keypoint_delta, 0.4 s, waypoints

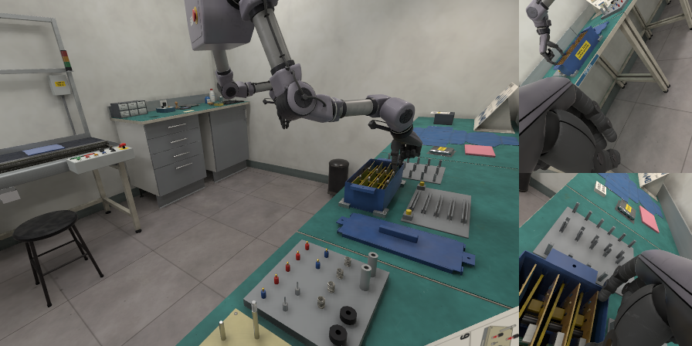R 479 334 869, -1 100 -2, 77 2 64, 32, tips 15 14 124, 23 78 125, 5 44 74, -11 40 66, -27 38 59. L 123 293 1470, 8 99 -7, -29 9 95, 8, tips 15 -35 124, 21 -58 125, 5 -58 125, -11 -40 66, -27 -38 59. Base. Camera 427, -2 36 93, 100 6 0

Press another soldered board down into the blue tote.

R500503499505500503497500498t500500500i500501500m500500500r500500500l500500500 L500500500499500504501500496t500500500i500500500m500500500r500500500l499500500 B500500500
